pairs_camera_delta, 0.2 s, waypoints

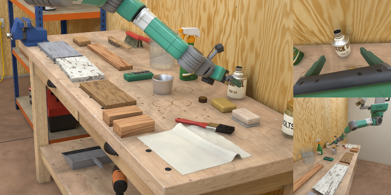R 292 -66 1770, 64 28 72, 66 29 -70, 110. Camera 647, 3 -93 -36

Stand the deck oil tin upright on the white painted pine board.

position x=+7 y=+2 z=+9 rotation rx=+0.0 ry=+0.0 rz=+0.0
